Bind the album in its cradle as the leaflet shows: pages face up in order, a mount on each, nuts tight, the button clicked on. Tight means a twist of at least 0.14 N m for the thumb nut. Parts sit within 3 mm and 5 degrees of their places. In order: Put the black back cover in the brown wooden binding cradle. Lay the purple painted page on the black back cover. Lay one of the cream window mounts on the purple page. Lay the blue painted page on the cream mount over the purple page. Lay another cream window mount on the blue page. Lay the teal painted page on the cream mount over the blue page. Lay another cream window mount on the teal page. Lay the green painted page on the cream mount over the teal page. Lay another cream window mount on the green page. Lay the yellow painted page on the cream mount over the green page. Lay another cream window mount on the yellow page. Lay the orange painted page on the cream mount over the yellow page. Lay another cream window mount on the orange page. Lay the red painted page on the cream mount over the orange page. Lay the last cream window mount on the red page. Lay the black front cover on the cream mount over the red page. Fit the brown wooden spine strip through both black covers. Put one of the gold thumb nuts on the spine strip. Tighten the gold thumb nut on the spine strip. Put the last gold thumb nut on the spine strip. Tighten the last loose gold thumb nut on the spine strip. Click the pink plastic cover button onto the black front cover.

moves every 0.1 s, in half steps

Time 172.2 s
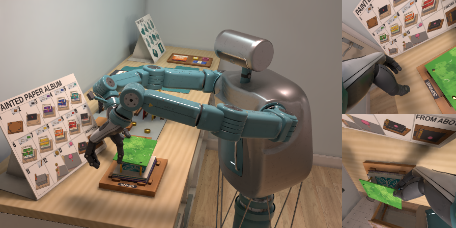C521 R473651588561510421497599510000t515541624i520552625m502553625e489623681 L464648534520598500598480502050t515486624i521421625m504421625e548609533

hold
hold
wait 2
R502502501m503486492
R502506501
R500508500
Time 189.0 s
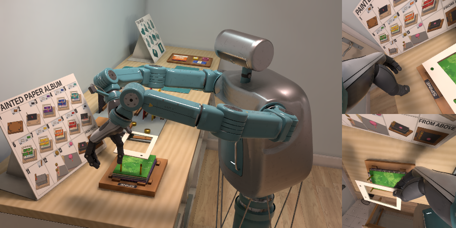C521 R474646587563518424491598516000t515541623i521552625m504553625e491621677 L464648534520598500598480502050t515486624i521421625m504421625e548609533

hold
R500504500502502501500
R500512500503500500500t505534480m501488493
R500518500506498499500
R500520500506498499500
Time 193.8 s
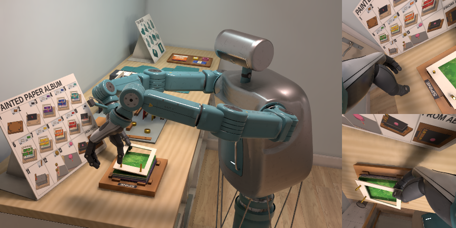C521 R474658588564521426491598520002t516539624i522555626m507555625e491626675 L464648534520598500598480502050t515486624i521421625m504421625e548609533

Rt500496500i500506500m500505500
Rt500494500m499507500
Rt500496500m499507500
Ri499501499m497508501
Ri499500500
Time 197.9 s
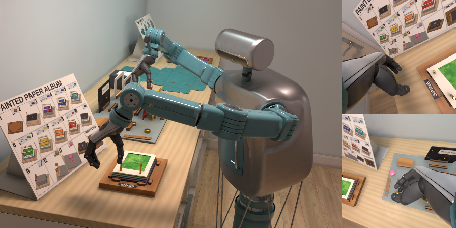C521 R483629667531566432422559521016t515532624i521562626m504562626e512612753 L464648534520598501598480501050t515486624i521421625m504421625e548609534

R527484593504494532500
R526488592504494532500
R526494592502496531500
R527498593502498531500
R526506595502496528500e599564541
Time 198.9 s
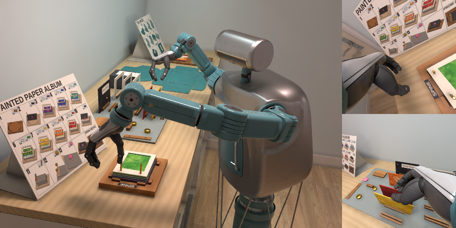C521 R496633718494576435402508518015t515532624i521561626m504562626e565644773 L464648534520598500598480502050t515486624i521421625m504421625e548609533

R517540569502498518500t500501501
R510548544502498511500e555552475
R504546522t500501500
R503540510502500501500m500499500
R502528504
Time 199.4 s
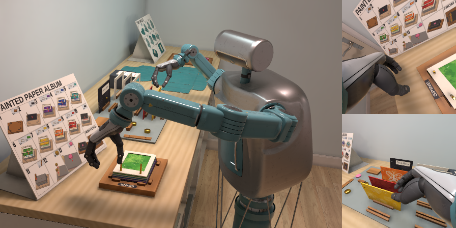C521 R498644727489576436401500516013t515533624i521561626m504561626e580656767 L464648534520598500598480502050t515486624i521421625m504421625e548609533

R502520501
R500516500
R500514500t500501500
R500514500e503512492
R500514500
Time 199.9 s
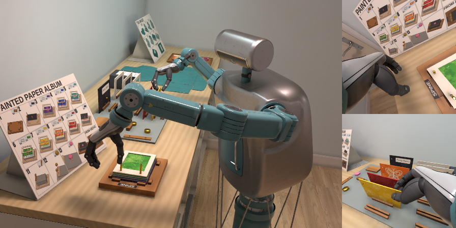C521 R498649727489576436401500516012t516533624i521561626m504561626e582659765 L464648534520598500598480502050t515486624i521421625m504421625e548609533

R500508500
R500504500
hold
hold
Rt499502500i500496500m500497500
Rt499505500i500494500m500494500
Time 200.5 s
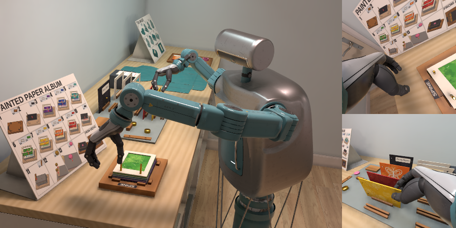C521 R498649727489576436401500517010t515534624i521559626m504559626e583659764 L464648534520598500598480502050t515486624i521421625m504421625e548609534

Ri500494500
Rt500505500i500493500m500494500
Rt500504500m500494500
Rt500501500i500497499m500499499
Rt502515494i499490495m500496497
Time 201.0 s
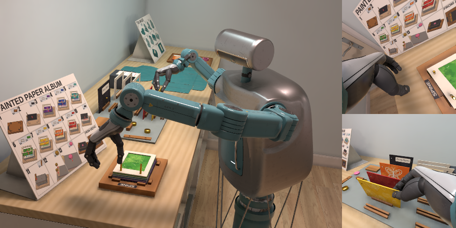C521 R498649727489576436401500517000t515538625i521553626m504553626e583659764 L464648534520598500598480502050t515486624i521421625m504421625e548609533

Rt504529485i498482490m501492494
Rt506538478i498476486m501487493
Rt505536479
Rt505535480
hold
hold
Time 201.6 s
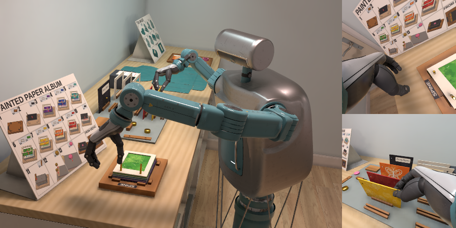C521 R498649727489576436401500517000t515541623i521552625m503553625e583659764 L464648534520598500598480502050t515486624i521421625m504421625e548609533

R501480498
R500456497
R497436493e460466526
R495422487
R490424469500500497500
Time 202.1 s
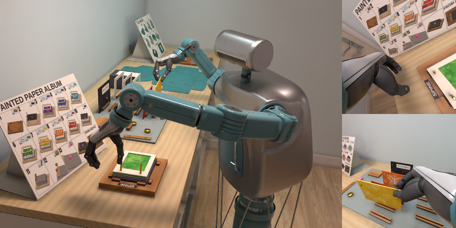C521 R498637725489576436401500517000t515541623i521552625m503553625e575652769 L464648534520598500598480502050t515486624i521421625m504421625e548609533

R487432449e432444523
R481444433498500496500
R477454425499500494500
R475462421499500492500
R474466423497500490500
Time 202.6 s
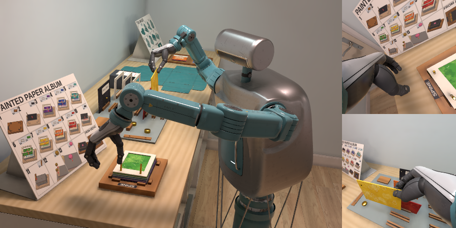C521 R492621706494577436402506517000t515541623i521552625m503553625e555635773 L464648534520598500598480502050t515486624i521421625m504421625e548609534

R475474428496502488500
R477482432496502485500
R477492435497502480500
R478498438497502476500
R480506442497502473500
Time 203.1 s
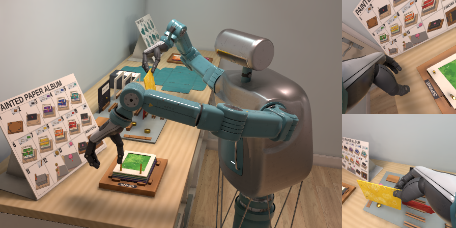C521 R486618688507575434405525518000t515541623i521552625m503553625e534621768 L464648534520598500598480502050t515486624i521421625m504421625e548609534

R482510446496502470500
R481514447495502469500
R480514449495502469500
R480516449495502469500
R481516447495502469500
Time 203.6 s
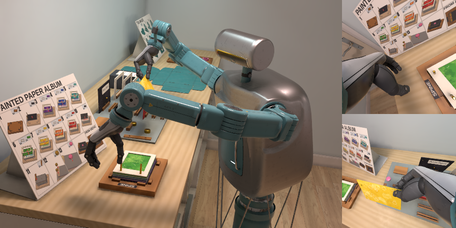C521 R482622673527567431416552518000t515541623i521552625m503553625e519615759 L464648534520598500598480502050t515486624i521421625m504421625e548609534

R481516447496504468500e457480460
R483516448496504468500
R483516448495502469500
R481518447495502469500
R482518446496502470500
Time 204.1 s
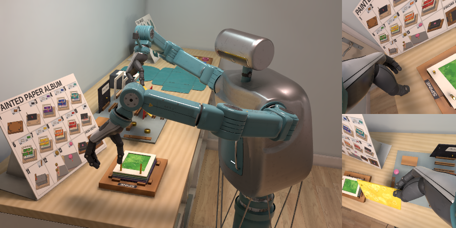C521 R478626659543554428436575518000t515541623i521552625m503553625e507612748 L464648534520598500598480502050t515486624i521421625m504421625e548609534

R484518442496502470500
R488520438495502472500
R490522431496504475500
R490522424496504475500e466500441
R492524421496502475500
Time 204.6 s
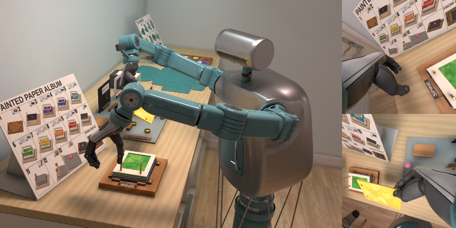C521 R475631640554539425457589516000t515541623i521552625m503553625e497612733 L464648534520598500598480502050t515486624i521421625m504421625e548609534

R493524417496502478500
R495524413498502479500
R498524410498502479500t504534481i498476487m502487493
R498526410497502480500
R498528410497502480500e483514420
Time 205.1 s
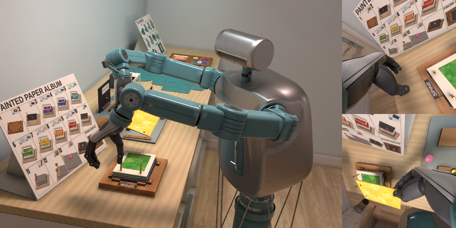C521 R474637617560526424476596514000t515541623i521552625m506553625e489615712 L464648534520598500598480502050t515486624i521421625m504421625e548609533

R499528408497502480500
R499528408497502480500
R498526410497502483500
R496524419498502489500
R495522431499502492500
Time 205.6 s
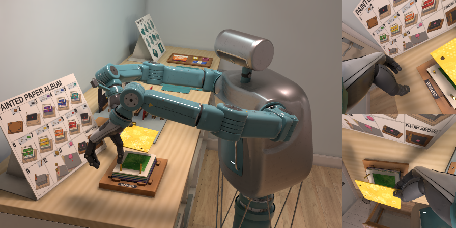C521 R474644593562515423491599513000t515541623i521552625m506553625e488621687 L464648534520598500598480502050t515486624i521421625m504421625e548609533

R497518449499502494500
R497512466498502496500
R497506483498502499500
hold
hold
hold
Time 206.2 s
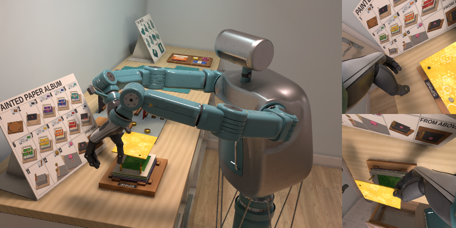C521 R473646587562513423494599512000t515541623i521552625m506553625e490623677 L464648534520598500598480502050t515486624i521421625m504421625e548609533

R500502500
R500506500503500500500t505535480
R500510503506498499500
R500512503507498497500
R500514503507498497500
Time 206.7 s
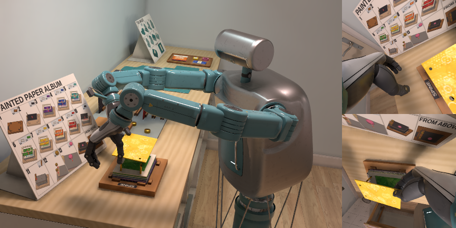C521 R473649587563516424495599516000t515541623i521552625m506553625e491623676 L464648534520598500598480502050t515486624i521421625m504421625e548609533

R500516503507498497500
R502512501
R503506500503498500500
hold
R500500500
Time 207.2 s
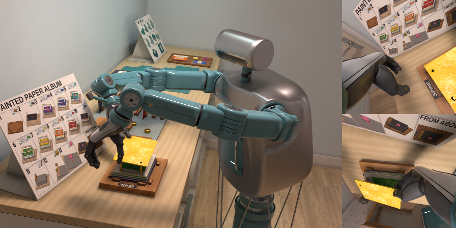C521 R474651588564518425495598519000t515541623i521552625m506553625e492623674 L464648534520598500598480502050t515486624i521421625m504421625e548609533

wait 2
R500500503
hold
R499502502
R500502500500498500500
R500500500t506535480m499486492
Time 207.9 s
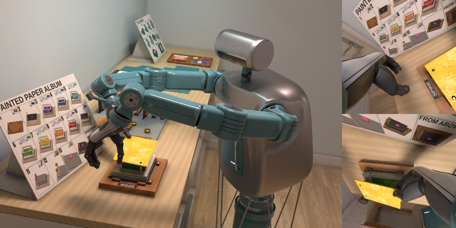C521 R474651588565518426495598519000t515541623i521552625m506553625e491623674 L464648534520598500598480502050t515486624i521421625m504421625e548609533

hold
hold
hold
Rm502488493
hold
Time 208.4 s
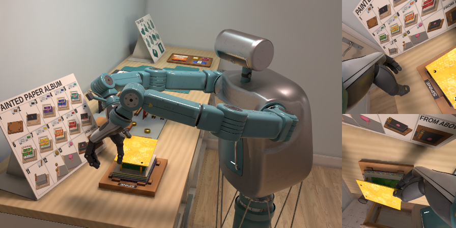C521 R474651588565518426495598519000t515541623i521552625m503553625e492623674 L464648534520598500598480502050t515486624i521421625m504421625e548609533

R502498501
hold
R500500500
Rm500487492
R500500500
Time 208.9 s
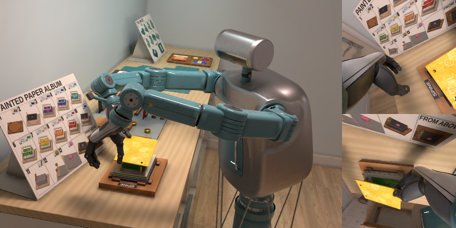C521 R474651588565518426495598519000t515541623i521552625m505553625e491623674 L464648534520598500598480502050t515486624i521421625m504421625e548609533

R500498500
R500498500500502500500m503489494
hold
hold
R500498497500502500500
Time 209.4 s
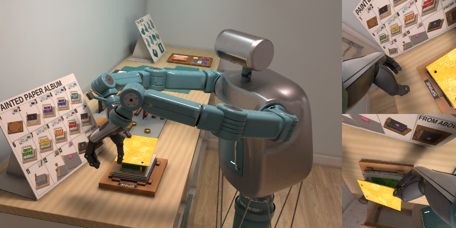C521 R474651588564518425495598519000t515541623i521552625m502552624e491623674 L464648534520598500598480502050t515486624i521421625m504421625e548609533

R500498497500504500500
R498498499
hold
hold
hold
R500502500
